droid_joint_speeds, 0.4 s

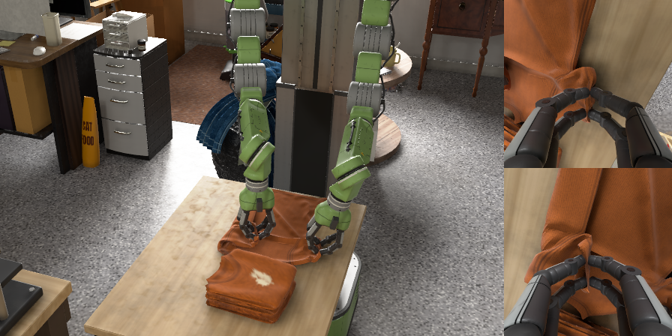R joints -23 28 3 52 150 99 55, 535 -2 30, 0 0 -100, -47 88 0, 0, tips 19 -8 144, 18 6 143, -18 7 144, -18 -8 143. L joints 5 15 10 59 47 -103 -49, 528 175 24, 0 -26 -97, -26 93 -25, 0, tips 19 9 144, 18 -5 143, -18 -8 144, -18 7 144. Torso joints 829. Base. Camera 1818 423 1024, -82 -28 -50, -33 94 1

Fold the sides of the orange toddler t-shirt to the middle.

[0.00, 0.02, -0.02, -0.03, 0.02, -0.04, 0.02, 1.00, 0.000, 0.000, 0.000, 0.000, 0.000, 0.000, 0.000, 0.000, 0.000, 0.000, 0.000, 0.000, 0.00, 0.00, 0.00, 0.00, 0.00, -0.01, 0.00, 1.00, 0.000, 0.000, 0.000, 0.000, 0.000, 0.000, 0.000, 0.000, 0.000, 0.000, 0.000, 0.000, 0.000, 0.000, 0.000, 0.000]
